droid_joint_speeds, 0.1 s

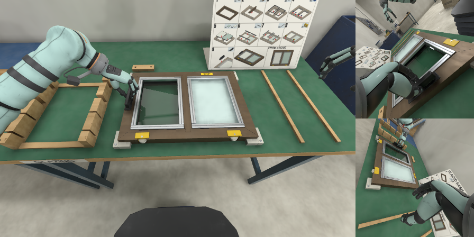R joints 27 81 23 104 142 -114 18, 441 -401 200, 0 1 -100, 70 71 0, 52, tips 13 7 104, 18 72 106, 3 71 105. L joints 67 56 -39 90 131 -93 -17, 539 159 59, -3 -3 -100, -5 100 -3, 6, tips 13 -30 104, 18 -48 105, 4 -50 105. Torso joints 176. Base. Camera 184 -3 430, 56 -2 -83, -3 -100 1

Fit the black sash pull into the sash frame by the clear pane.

[0.00, 0.00, 0.00, 0.00, 0.00, 0.00, 0.00, 0.35, 0.000, 0.000, 0.000, 0.000, 0.000, 0.000, 0.000, 0.000, 0.000, -0.03, -0.02, 0.00, -0.01, -0.03, 0.02, -0.03, 1.00, 0.000, 0.000, 0.000, 0.000, 0.000, 0.000, 0.000, 0.000, 0.000, 0.000, 0.000, 0.000, 0.00]
